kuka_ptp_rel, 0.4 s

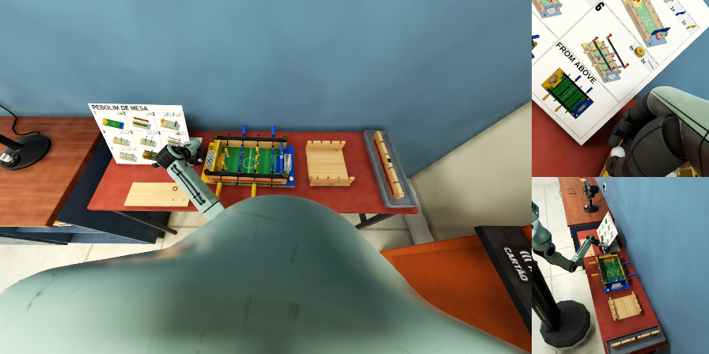R joints -53 21 91 -30 -83 33, 519 428 62, 8 -12 -99, 97 23 6, 13, tips 19 39 148, 30 68 149, 8 73 150, -14 51 67. Torso joints 666. Base. Head 10 62. Camera 92 12 807, 46 8 -88, 17 -99 0

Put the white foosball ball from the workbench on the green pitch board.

PTP_REL {A1 6.70, A2 2.88, A3 0.12, A4 11.43, A5 1.31, A6 -15.16}
GRIP(0.1)
SET_thumb({thumb_x 0.8, thumb_y 3.0, thumb_z -0.6})
SET_index({index_x -0.2, index_y -1.1, index_z 0.1})
SET_middle({middle_x 0.1, middle_y -1.6, middle_z -0.6})
SET_ring({ring_x 0.0, ring_y 1.0, ring_z 0.1})
